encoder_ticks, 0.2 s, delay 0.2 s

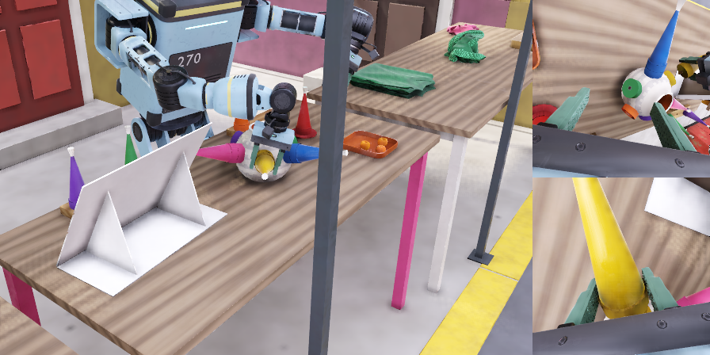R joints 93 12 -74 55 -114 105 86, 586 -158 109, -14 -20 -97, -71 -66 24, 56. L joints 95 46 -64 92 -79 85 47, 533 191 251, 1 -49 -87, 5 -87 49, 85. Torso joints 463. Base. Camera 1599 -1102 797, -65 61 -46, 68 73 0
3106,2185,1209,2673,750,3242,3031,56,3132,2569,1319,3089,1153,3013,2583,85,463,0,0,2048

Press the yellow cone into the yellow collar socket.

3086,2196,1208,2727,751,3246,3072,44,3123,2570,1279,3047,1088,3028,2557,85,463,0,0,2048
